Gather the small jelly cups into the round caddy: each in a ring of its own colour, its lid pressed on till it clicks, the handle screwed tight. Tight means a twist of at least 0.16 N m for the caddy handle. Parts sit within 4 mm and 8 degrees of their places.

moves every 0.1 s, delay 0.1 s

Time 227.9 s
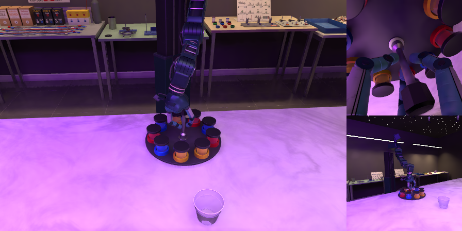C533 R512646462522595520572470562022t500480653i517510652m484509652e523572526

R502500499499449500500
R501500499499468500500
R500500500499488500500
hold
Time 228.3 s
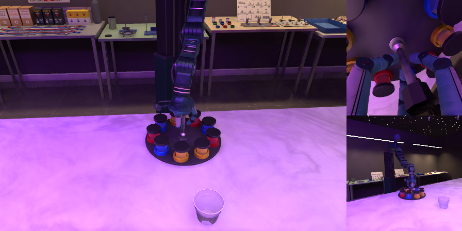C533 R512646462510596528534471589022t500480653i517510652m484509652e524573526

R499501501
hold
hold
Rt500503500i498499500m502499500
Rt500505500i496498500m504498500
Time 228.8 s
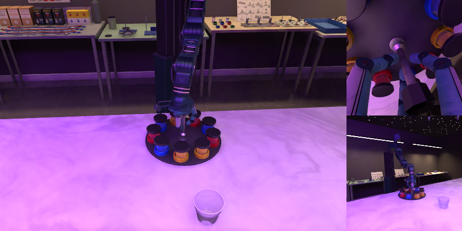C533 R512646462510596527534471590021t500481653i517510652m484509652e523574526

Rt500505500
Rt500505500i496498500m504498500
Rt500501500i496498500m504498500
Ri496498500m501500500
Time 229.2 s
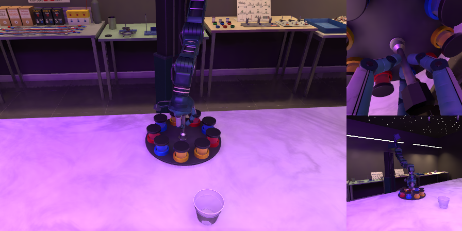C533 R512646462511596527534471590012t500485653i513507653m488507653e523574526

Rt500504498i497498498m503498498
Rt500510495i491495494m510494494
Rt500513494i487493492m514492492
hold
R500499500500502500500
